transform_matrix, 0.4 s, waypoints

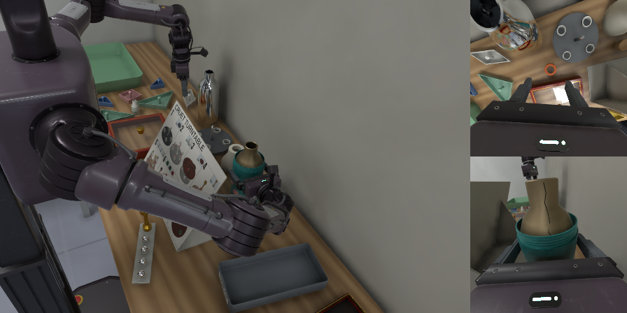R 561 2 933, 8 98 -18, 100 -8 0, 110. L 523 476 993, 8 -1 -100, -36 -93 -2, 68. Base. Camera 81 -700 1697, 40 66 -64, 89 -46 8
right matrix: 0.015 0.997 0.079 0.561 0.175 -0.081 0.981 0.002 0.984 -0.001 -0.175 0.933; gripper: 0.110
left matrix: 0.929 -0.361 0.080 0.523 -0.361 -0.932 -0.009 0.476 0.078 -0.021 -0.997 0.993; gripper: 0.068
base: 0.000 0.000 0.000

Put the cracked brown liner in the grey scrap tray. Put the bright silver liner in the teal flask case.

right matrix: 0.019 0.997 0.078 0.560 0.174 -0.080 0.981 -0.007 0.985 -0.005 -0.175 0.969
left matrix: 0.923 -0.101 0.371 0.569 -0.108 -0.994 -0.001 0.494 0.369 -0.039 -0.929 1.043
